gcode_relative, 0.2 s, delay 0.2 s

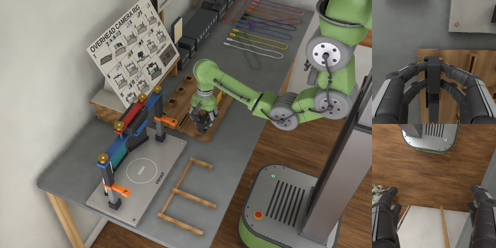R 84 -369 69, 0 0 -100, 98 17 0, 126, tips 18 -74 147, 18 74 147, -18 74 147, -18 -74 147. L 447 157 62, 0 0 -100, 100 0 0, 16, tips 18 16 146, 18 -16 146, -18 -15 146, -18 16 146. Base. Camera 83 1096 1133, 29 -61 -73, -90 -43 0

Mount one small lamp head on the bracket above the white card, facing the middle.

T2 G91 G1 X0.3 Y0.9 Z15.2 A0.0 B0.1 C0.5 S0.8
